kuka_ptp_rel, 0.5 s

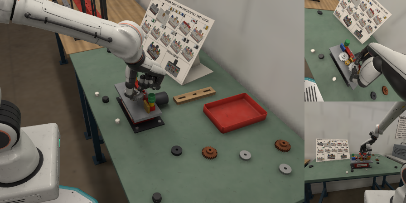R joints -5 -6 122 15 53 -65, 488 132 116, -17 -2 -98, 75 65 -14, 6, tips 25 47 155, 25 84 156, 9 65 89, -15 61 80, -32 60 72. Torso joints 392. Base. Camera 358 -676 755, 17 75 -64, 98 -22 0

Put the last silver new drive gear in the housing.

PTP_REL {A1 -0.06, A2 0.42, A3 0.26, A4 0.52, A5 -0.74, A6 -0.18}
GRIP(0.0)
SET_thumb({thumb_x 0.9, thumb_y 1.1, thumb_z -0.9})
